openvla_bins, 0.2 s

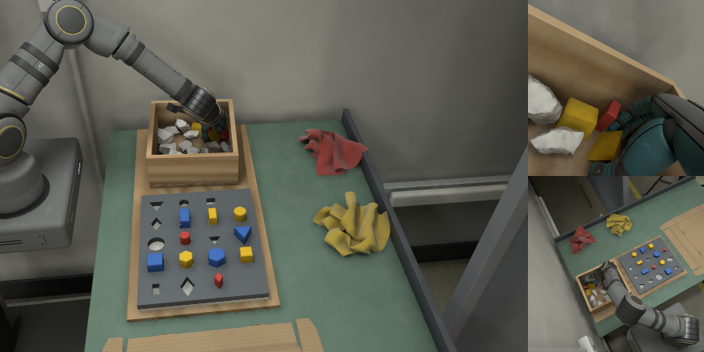R -141 -112 1389, -16 66 73, 46 -60 65, 39, tips 13 14 104, 18 65 106, 4 66 105. Base. Camera 897, 5 -74 -67

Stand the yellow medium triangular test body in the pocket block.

128 128 128 128 128 128 107 128 131 128 128 123 128 128 124 128 128 128 128
